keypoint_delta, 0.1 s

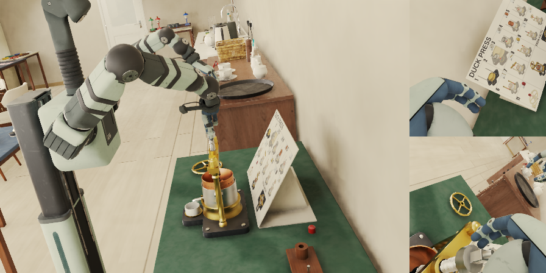R -51 446 1235, 0 100 0, -6 0 100, 50, tips 12 8 104, 20 70 105, 5 71 105, -9 34 55. L -47 379 1604, 0 100 0, -90 0 43, 44, tips 13 -11 105, 20 -67 105, 6 -68 105, -8 -34 56. Base. Camera 759, -5 34 94, 99 15 0

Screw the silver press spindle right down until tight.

R500501500530499508471499491t500499500i500500500m500500500r500500499 L500500500t501500500m500500500r500500500 B500500500
